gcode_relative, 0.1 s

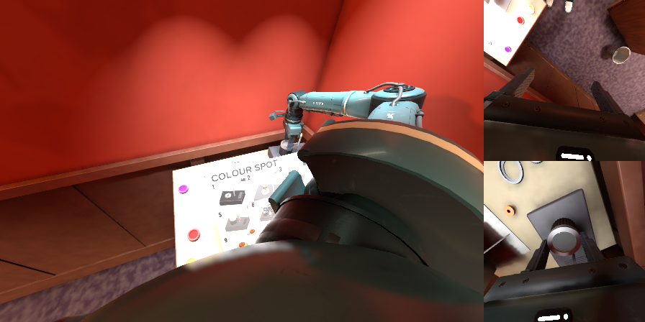R 301 -655 119, -2 -1 -100, 66 -75 0, 59. L 434 165 490, 0 0 -100, 0 100 0, 110. Base. Head -50 44. Camera 82 -63 585, 46 -55 -70, -77 -64 0

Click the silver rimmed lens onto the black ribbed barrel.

T1 G91 G1 X0.0 Y0.0 Z0.0 A0.0 B0.0 C0.0 S73.7
